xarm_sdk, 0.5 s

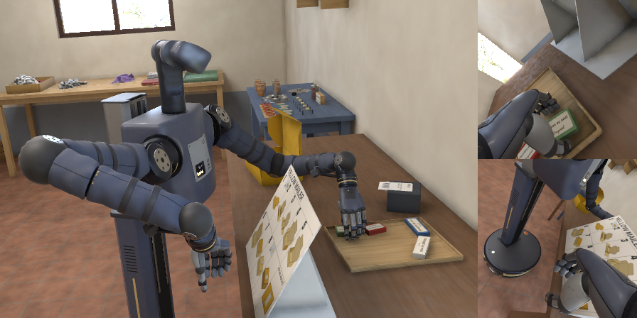R 271 -359 915, 0 0 -100, -17 99 0, 42, tips 15 18 124, 21 75 126, 4 75 125, -12 75 121, -28 78 109. L 523 178 801, 1 0 -100, -30 95 0, 62, tips 15 -8 124, 21 -85 125, 4 -85 125, -12 -86 121, -28 -88 109. Base. Camera 691 -1257 1517, -32 90 -31, 95 32 -6
right.set_servo_cartesian([271.4, -358.8, 914.6, -179.8, 0.0, -170.2])
right.set_gripper_position(372)
right.move_thumb(15.5, 18.2, 124.2)
right.move_index(21.3, 75.3, 125.5)
right.move_middle(4.1, 75.3, 125.2)
right.move_ring(-12.3, 75.4, 121.5)
right.move_little(-27.6, 77.5, 109.5)
left.set_servo_cartesian([523.0, 177.8, 801.3, -179.9, 0.4, -162.6])
left.set_gripper_position(553)
left.move_thumb(14.9, -7.7, 124.3)
left.move_index(20.9, -85.1, 125.4)
left.move_middle(3.7, -85.1, 125.0)
left.move_ring(-12.4, -85.8, 121.4)
left.move_little(-27.5, -88.1, 109.0)
base.move(0.0, 0.0, 0.0)

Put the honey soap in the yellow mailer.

right.set_gripper_position(371)
right.move_thumb(15.2, 18.4, 124.8)
right.move_little(-27.6, 77.7, 109.5)
left.set_servo_cartesian([523.0, 177.6, 801.5, -179.9, 0.4, -162.6])
left.set_gripper_position(407)
left.move_thumb(15.0, -15.7, 124.3)
left.move_index(20.9, -75.7, 125.4)
left.move_middle(3.7, -75.6, 125.0)
left.move_ring(-12.4, -76.2, 121.4)
left.move_little(-27.5, -76.3, 109.0)
base.move(0.1, 0.0, 0.0)
